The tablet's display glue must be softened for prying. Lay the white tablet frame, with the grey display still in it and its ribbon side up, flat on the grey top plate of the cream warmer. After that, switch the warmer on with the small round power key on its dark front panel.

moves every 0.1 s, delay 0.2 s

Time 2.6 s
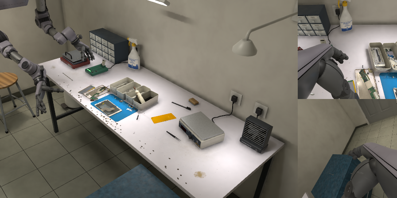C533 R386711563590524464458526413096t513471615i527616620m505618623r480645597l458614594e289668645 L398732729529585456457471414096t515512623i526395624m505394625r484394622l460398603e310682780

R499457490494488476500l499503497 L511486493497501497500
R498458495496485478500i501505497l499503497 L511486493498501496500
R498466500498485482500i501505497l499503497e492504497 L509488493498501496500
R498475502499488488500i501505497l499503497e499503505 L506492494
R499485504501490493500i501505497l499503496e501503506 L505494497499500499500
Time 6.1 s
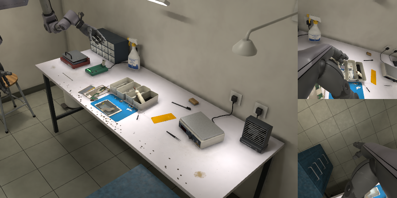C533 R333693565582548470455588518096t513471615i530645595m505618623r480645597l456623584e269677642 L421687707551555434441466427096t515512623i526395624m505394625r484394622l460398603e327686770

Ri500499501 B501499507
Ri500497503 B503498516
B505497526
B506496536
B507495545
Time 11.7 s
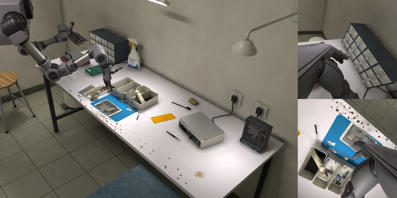C533 R458740673565548558463588469096t513470615i530643597m505618623r480645597l456622585e359724653 L373735817582555513537465414096t515512623i526395624m505394625r484394622l460398603e272733764

hold
hold
hold
hold
R500501500
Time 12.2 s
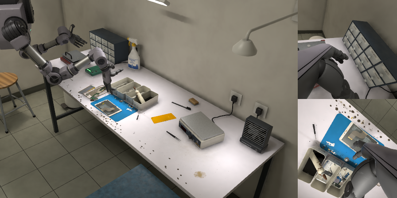C533 R458743673565548558463588469096t513470615i530643597m505618623r480645597l456622585e360727653 L373738817582555513537465414096t515512623i526395624m505394625r484394622l460398603e273737764

R502505502
R507515508
R513525515501500501500
R517534521
R519539523501501501500
R516542519
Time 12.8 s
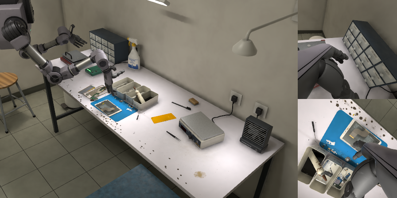C533 R462752678565548559462588470096t513470615i530643597m505618623r480645597l456622585e362726656 L373738817582555513537465414096t515512623i526395624m505394625r484394622l460398603e273737764

R511540514
R505534506500500500500
R501526502
R500519499
R499513499
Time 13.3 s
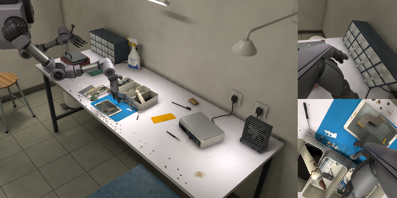C533 R467770684565548559461588471096t513470615i530643597m505618623r480645597l456622585e364723660 L373738817582555513537465414096t515512623i526395624m505394625r484394622l460398603e273737764

hold
R499505500
Ri500499501
Ri500498503
Ri500497504r500501498
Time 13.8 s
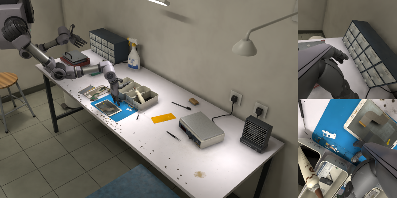C533 R467773684564550559460587470096t513470615i530642598m505618623r480645598l456622585e365723660 L373738817583555513537465414096t515512623i526395624m505394625r484394622l460398603e273737764

Rr500502497
R499503500i500499501r500502496 L500500500
R498499499i500502498r500503496
R495497496i500503496
R492497493i501505494r500499502
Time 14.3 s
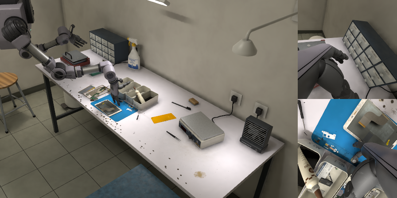C533 R467773684564550558460586470096t513470615i530641599m505618623r480645596l456622585e365723660 L373738817583555513537465414096t515512623i526395624m505394625r484394622l460398603e273737764

R489498490i500501498r500499503
R486499487i500499501r500498503
R484500486i500498502
R483501485
R484501485
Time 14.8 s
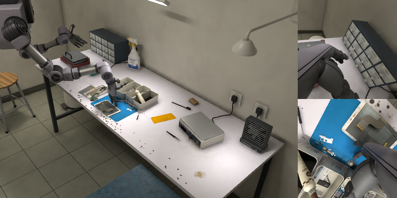C533 R461772678565548559461587471096t513470615i530643597m505618623r480644598l456622585e358728656 L373738817583555513537465414096t515512623i526395624m505394625r484394622l460398603e273737764

R484500485r500501499
R485500487i500502498r500502498
R487500488i500501499r500502498
R488501489
R489501490i500502499
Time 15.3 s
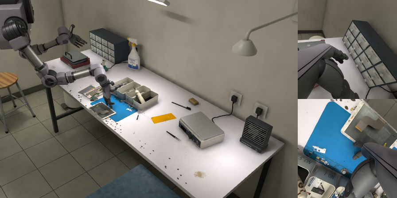C533 R454772672565548559461587471096t513470615i530643598m505618623r480645597l456622585e350732650 L373738817582555513537465414096t515512623i526395624m505394625r484394622l460398603e273737764

R491500492r500499500
R495500495r500499501
Ri500502497
Ri500500499
Ri500499500
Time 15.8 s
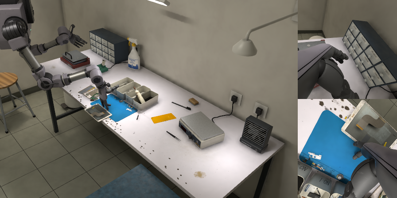C533 R450772668565548559461587471096t513470615i530644596m505618623r480645597l456622585e347734647 L373738817582555513537465414096t515512623i526395624m505394625r484394622l460398603e273737764

R501497501t502520509i497476521m500485502r504460524l503486514
R504490503t502523510i494450530m500482502r505455524l505476520
R503480503t502524508i495451524m500481501r504459517l506475519
R495472497501499499500t501516503i496465510m500488500r502480503l504483510
R481475487502498497500t500512500i498482501m500489500r501488501
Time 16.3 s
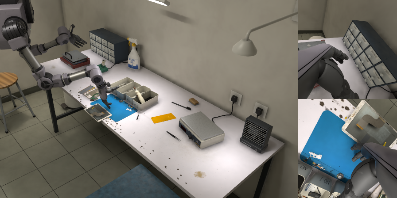C533 R451769669565548559461587471096t515488623i526610621m505603625r484607620l460605601e348733647 L373738817582555513537465414096t515512623i526395624m505394625r484394622l460398603e273737764

R467491477504496495500t500508499i499488500m500490500r501490500l501495502
R458504471505494494500t500505498i499489500m500489500r501490500l501494502
R454509469505494494500t500506499i499490500m500489500r501490500l502492502
R455509469505494494500t500508500i499489500m500489500r501489500l502490501
R456509470506494493500t500510500i499490500m500489500r501489500l502490500
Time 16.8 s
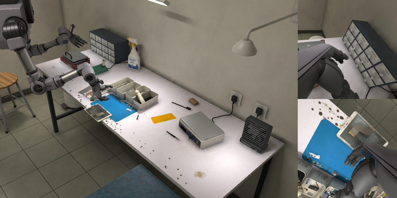C533 R437763660564541565469591473062t515505624i523579625m505586625r486586622l463590609e331737627 L373738817583555513537465414096t515512623i526395624m505394625r484394622l460398603e273737764

R456511471506493493500t500511500i500496500m500489500r501489500l502490500
R456514471507493493500t500511500i500497500m500493500r501493500l502490500
R460521472508492492500t500511500m500495500r500495500l501494500
R467533474511491491500t500501500m500499500r500496500l501495500
R476543478512491491500t500508498i499494499m500496499l501496500
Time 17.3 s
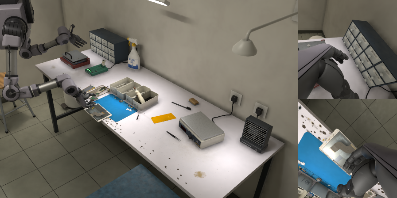C533 R414768645561526575483597481034t515520624i522568625m505570625r487571622l466573609e308722593 L373738817583555513537465414096t515512623i526395624m505394625r484394622l460398603e273737765

R485547484511493492500t499500500i500500501m500498500l500498500
R492545489509495493500t500503500i500501500l500498500
R497536495506498495500t500502500i500500499
R499525498504499497500t501513497i499493498m500497499
R499513499t500500501i500501500m500500501
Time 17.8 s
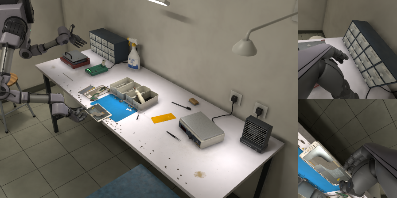C533 R405788637553503585499600498027t515525624i522567625m505567625r487567622l467569609e308720591 L373738817582555513537465414096t515512623i526395624m505394625r484394622l460398603e273737764

Rt500500501i500502501m500499500
Rt500494502i500505502m500502501
Ri500502501m500501500
R504500504t500502500i500498500m500497500r500497500l501497500
R512500511t500505500i499494500m500495500r500495500l501495500
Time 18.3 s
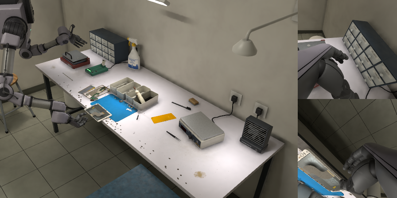C533 R404793637552500585500600500025t515527624i522567626m505567625r487567622l467569609e309722592 L373738817582555513537465414096t515512623i526395624m505394625r484394622l460398603e273737764

R519500517m500495500
R521500518t500504500i499494500m500495500r500495500l501495500
R516500514t500504500i499493500m500495500r500495500l501495500
R509500507t500504500i499494500m500495500r500495500l501495500
R502500502t500504500i499493500m500495500r500495500l501495500
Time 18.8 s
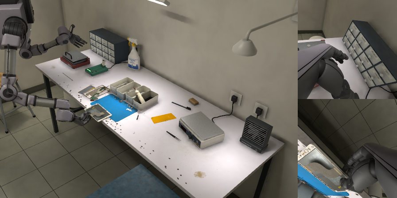C533 R412793643552500585500600500013t515532624i522560626m505561625r488561622l469563609e313727600 L373738817582555513537466414096t515512623i526395624m505394625r484394622l460398603e273737764

Rt500504500i499493499m500495500r500495500l501495500
Rt500504500i500498499m500494500r500495500l501495500
Rt500501500i500497499m500499500r501494500l501495500
Rt501510496i499492497m500498498r501493500l501493500
Rt502521491i499487495m500496496r500497499
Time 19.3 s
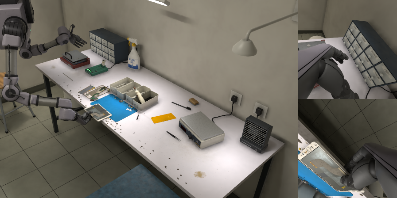C533 R413793644552500585500600500003t515536625i521554626m505554626r489553622l470554609e314728601 L373738817582555513537465414096t515512623i526395624m505394625r484394622l460398603e273737764

Rt504531485i499483492m500493495r500494497
Rm500494497r501494497
Rr500494497
Ri499483493
hold
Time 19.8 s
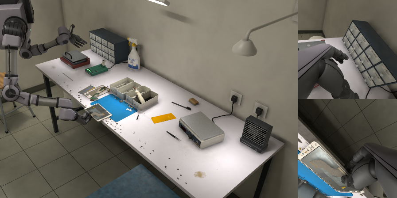C533 R413793644552500585500600500000t515538624i521552625m505553624r489552622l472549609e314728601 L373738817582555513537465414096t515512623i526395624m505394625r484394622l460398603e273737764

hold
R500491500
R501481501499500498500
R504471503496500494500
R508465506494501491500i498481491r500497499
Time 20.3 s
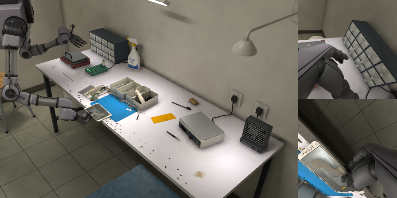C533 R413790645553500585500600500000t515538624i521553626m505553624r489551622l472549609e312727599 L373738817582555513537465414096t515512623i526395624m505394625r484394622l460398603e273737764

R515460514495501492500
R523458521
R529458526500500498500
R532462528
R532465529
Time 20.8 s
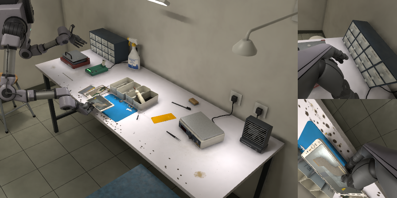C533 R420772651553501585510599492000t516538624i521553626m505552624r489550621l472549609e312728601 L373738817582555513537465414096t515512623i526395624m505394625r484394622l460398603e273737764

R531468528
R525473523500500499500
R518481516
R510490509
hold
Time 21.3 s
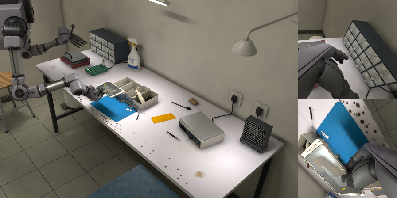C533 R435755664553501585511599492000t516538624i521553626m505552624r489550621l472549609e324734614 L373738817583555514537466414096t515512623i526395624m505394625r484394622l460398603e273737764

hold
Rt503528487m500496498
hold
hold
hold
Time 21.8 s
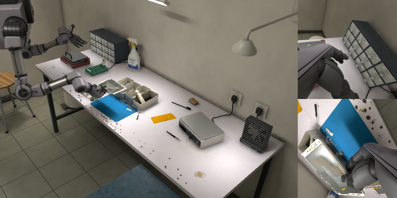C533 R436754665553501585511599492000t516538624i521553626m505552624r489550621l472549609e325734616 L373738817582555513537465414096t515512623i526395624m505394625r484394622l460398603e273737764

hold
hold
hold
hold
hold
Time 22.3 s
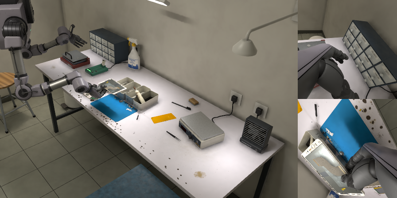C533 R436754665553500585511599492000t516538624i521553626m505552624r489550621l472549609e325734616 L373738817582555513537465414096t515512623i526395624m505394625r484394622l460398603e273737764

hold
hold
hold
hold
hold
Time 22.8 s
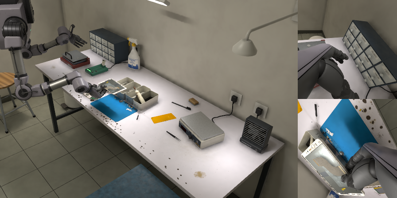C533 R436754665553500585511599492000t516538624i521553626m505552624r489550621l472549609e325734616 L373738817582555513537465414096t515512623i526395624m505394625r484394622l460398603e273737764

hold
hold
hold
B501497501
Ri498480490m500497499r500496498 B504491502
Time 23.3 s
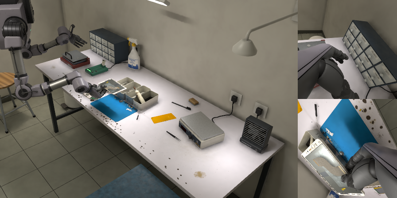C533 R436754665553500585511599492000t516538624i521553626m505552624r489550621l472549609e325734616 L373738817582555513537465414096t515512623i526395624m505394625r484394622l460398603e273737764

B508483504
B511475506
B514467508
B517461509
B520455511
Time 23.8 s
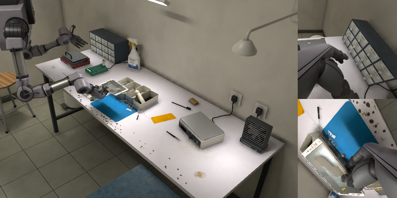C533 R443754660552500586511599493000t516539624i521553626m505553625r489550621l472549609e333734608 L377738810582555515538465414096t515512623i526395624m505394625r484394622l460398603e278737756

B522450512
B524445513
B526440514
B528436516
B530433517
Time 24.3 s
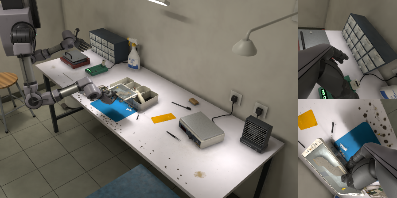C533 R462754644548500588511599493000t516539624i521553626m505553625r489550621l472549609e355734587 L390738791582555518542465416096t515512623i526395624m505394625r484394622l460398603e293737732

B531432517
B531430517
B531431517
B530432516
B529435516
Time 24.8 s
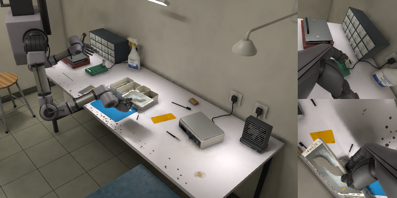C533 R487754626543500590512599494000t516539624i521553626m505553625r489550621l472549609e385734561 L406738769580555523547465419096t515512623i526395624m505394625r484394622l460398603e315737702

B528437515
B527439515
B525443514
B523448513
B520454511
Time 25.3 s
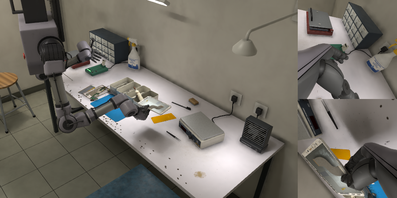C533 R513754608538500592512599494000t516539624i521553626m505553625r489550621l472549609e414734538 L425738747579555527551465421096t515512623i526395624m505394625r484394622l460398603e336737676

B517460509
B515466508
B512474507
B508482505
B505489503
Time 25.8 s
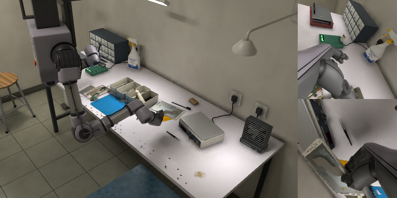C533 R530754597535501594513599495000t516539624i521553626m505553625r489550621l472549609e433734525 L437738733578555530554465423096t515512623i526395624m505394625r484394622l460398603e350737660

hold
hold
hold
hold
Rt502527487i498479490
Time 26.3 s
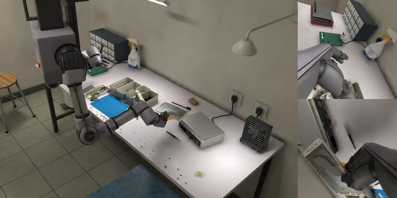C533 R533754596534500594512599495000t516539624i521553626m505553625r489550621l472549609e435734524 L439738731578555531554465424096t515512623i526395624m505394625r484394622l460398603e352737658

hold
hold
hold
R508503497500505500500
R517507494500510500500
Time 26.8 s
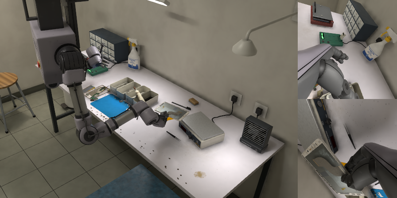C533 R533754596534500594512599495000t515538623i521553626m505553625r489550621l472549609e435734524 L439738731578555531554465424096t515512623i526395624m505394625r484394622l460398603e352737658

R526510491500514500500
R532512489500517500500
R534513488500519499500
R532513489500519499500
R527511490500517500500
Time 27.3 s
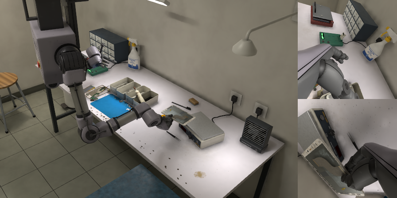C533 R547759591556500583511599492000t515538623i521553626m505553625r489550621l472549609e438736531 L439738731578555531554465424096t515512623i526395624m505394625r484394622l460398603e353737658

R520508493500512500500
R512504496500507500500
hold
hold
hold
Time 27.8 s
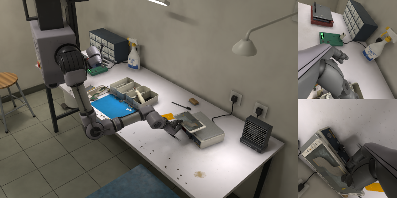C533 R557763588569500572510599490000t515538623i521553626m505553625r489550621l472549609e440736537 L439738731578555531554465424096t515512623i526395624m505394625r484394622l460398603e352737658

hold
hold
R509508506500501500500
R516516512
R517521515500501499500
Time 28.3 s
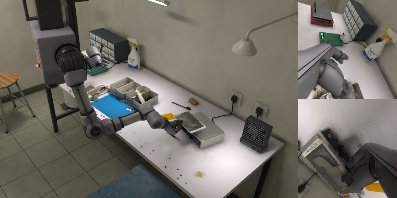C533 R557764588570501571509599490000t515538623i521553626m505553625r489550621l472549609e441736539 L439738731578555531554465424096t515512623i526395624m505394625r484394622l460398603e352737658

R512521511500501500500
R506519505
R502513501
R500507499
hold
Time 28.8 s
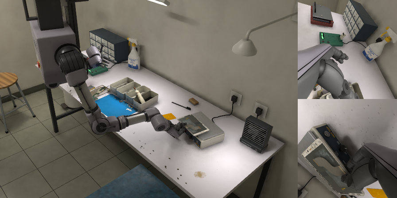C533 R563773593571500571509599490000t515538623i521553626m505553625r489550621l472549609e447735546 L439738731578555531555465424096t515512623i526395624m505394625r484394622l460398603e353737658

hold
hold
hold
Rt496490500i501506501m500506500r499508501l499505500
Rt494484501r499507501
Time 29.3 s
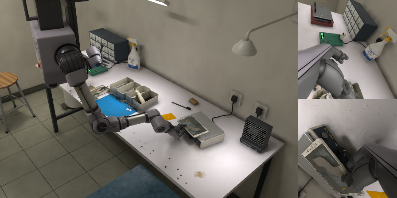C533 R563774592571501571509599490000t515538623i521553626m505553625r489550621l472549609e447735546 L439738731578555531554465424096t515512623i526395624m505394625r484394622l460398603e352737658

Rt494482501m500506500r499507501
Rt496481500i501506500r499506501l499504500
Rt498487499i501507501m500501500r500503501
Rt499494499i501507500r500502500
Ri501507501m500500501
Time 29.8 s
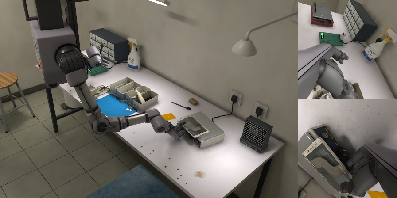C533 R563774592571500571509599490027t509518624i522561627m505559624r488560623l470554609e447735546 L439738731578555531554465424096t515512623i526395624m505394625r484394622l460398603e352737658

Ri501506500
Ri501507500r500501499
Ri501506499
Ri501508500
Ri501509500
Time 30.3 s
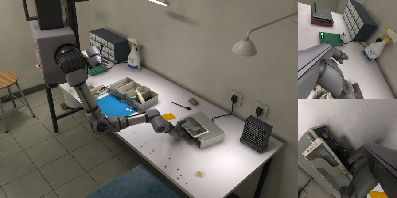C533 R563774592571500571509599490036t509515623i523573627m505559625r488561622l470556609e447735546 L439738731578555531554465424096t515512623i526395624m505394625r484394622l460398603e352737658

Ri501510500
R495501497i501509499
R485502492i501508499
R479501489496501501500i501508499
R483497491489502503500
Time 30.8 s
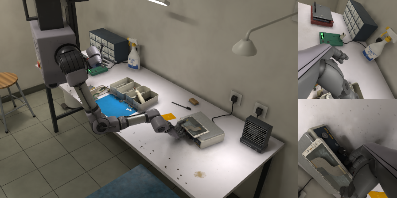C533 R561774591571501571509599490043t509515623i524587626m505559625r488561622l470556609e444736544 L440738731578555531554465424096t515512623i526395624m505394625r484394622l460398603e352737658

R493491497483503504500
R501487502478504505500
R504486503474505506500
R505486504473506506500
R506488505473506506500
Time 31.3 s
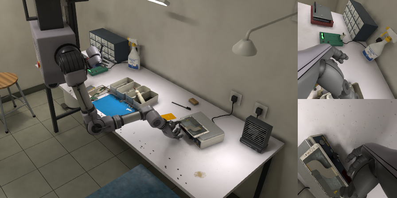C533 R556772588573524564502593464046t509515623i525592626m505559625r488561622l470556609e441737552 L439738731578555531554465424096t515512623i526395624m505394625r484394622l460398603e353737658

R506488505473506506500
R506489505474506506500
R507491505477505505500
R511495507484503504500
R517497509492502502500
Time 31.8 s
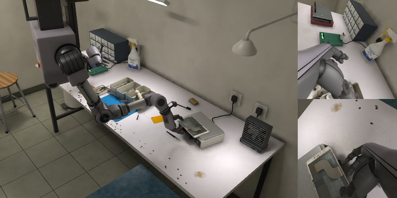C533 R559768589574556539488567427046t509515623i525592626m505559625r488561622l470556609e449732571 L439738731578555531555466424096t515512623i526395624m505394625r484394622l460398603e353737658

R521499510
R521499510
R521499510
R521498510
R520498510
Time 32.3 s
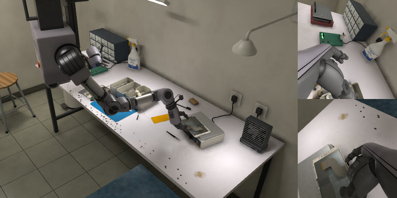C533 R568767594573561531485558420046t509515623i525592626m505559625r488561621l470556609e461725577 L439738731578555531554465424096t515512623i526395624m505394625r484394622l460398603e353737658

R519498509
R516499507
hold
hold
hold
